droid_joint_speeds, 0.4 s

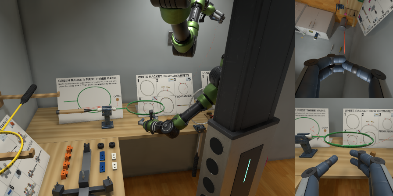R joints -71 11 38 -109 -49 -133, 417 99 910, 92 -30 -24, -28 -95 10, 29, tips 0 -24 145, 12 22 146, -12 22 146. L joints -50 46 88 12 -76 -116, 450 -408 1435, -29 -79 -54, 96 -26 -14, 0, tips 0 5 128, 12 -5 130, -12 -4 130. Torso joints 845. Base. Camera -555 660 1561, 79 -45 -42, -49 -87 3

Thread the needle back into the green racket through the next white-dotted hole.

[0.00, 0.00, 0.00, 0.00, 0.00, 0.00, 0.77, 0.000, 0.000, 0.000, 0.000, 0.000, 0.000, 0.000, 0.000, 0.000, 0.05, -0.04, 0.14, 0.07, -0.10, -0.01, 1.00, 0.000, 0.000, 0.000, 0.000, 0.000, 0.000, 0.000, 0.000, 0.000, 0.000, 0.000, 0.000, 0.000]
